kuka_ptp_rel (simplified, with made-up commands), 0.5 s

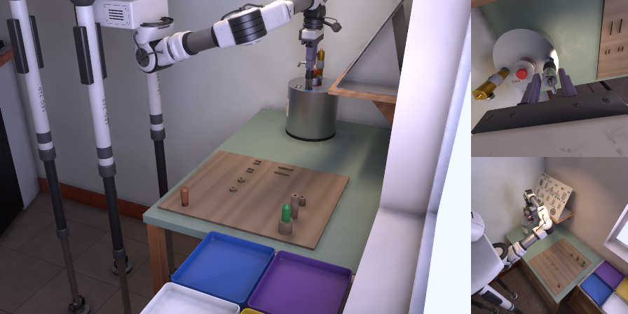R joints 12 109 -84 91 -70 95 81, 670 310 287, 0 0 -100, 0 -100 0, 36. Torso joints 666. Base. Camera 1095 -1257 741, -37 81 -46, 91 41 0

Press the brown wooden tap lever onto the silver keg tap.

PTP_REL {A1 2.54, A2 2.31, A3 4.13, A4 0.02, A5 2.60, A6 3.67, A7 -0.77}
GRIP(40.7)
